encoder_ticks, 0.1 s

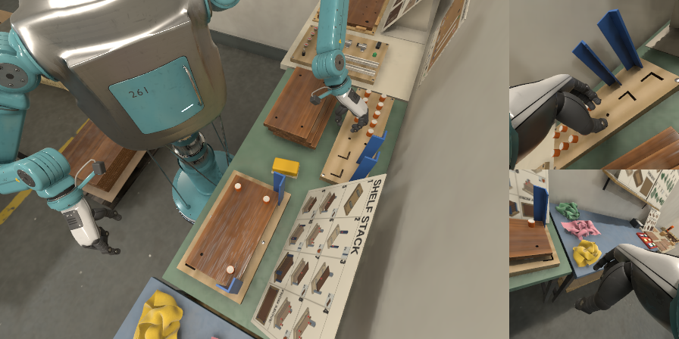R joints 11 50 -18 144 27 -95 68, 376 -252 180, 2 18 -98, 95 -31 -3, 47, tips 15 4 124, 15 89 126, 6 44 74. L joints 37 93 -69 122 26 -54 98, 361 484 107, 0 0 -100, -80 -59 0, 30, tips 15 -24 124, 24 -69 125, 6 -69 126. Torso joints 361. Base. Camera 687 21 808, -42 16 -89, 47 88 -6
2177,2616,1841,3686,2352,970,2823,47,15,4,124,15,89,126,6,44,74,2470,3111,1261,3438,2341,1433,3159,30,15,-24,124,24,-69,125,6,-69,126,361,0,0,2048

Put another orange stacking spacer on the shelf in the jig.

2177,2616,1841,3686,2352,969,2823,47,15,4,125,15,88,125,6,44,74,2468,3106,1272,3325,2397,1519,3088,30,15,-24,124,23,-70,125,6,-69,126,361,0,0,2048
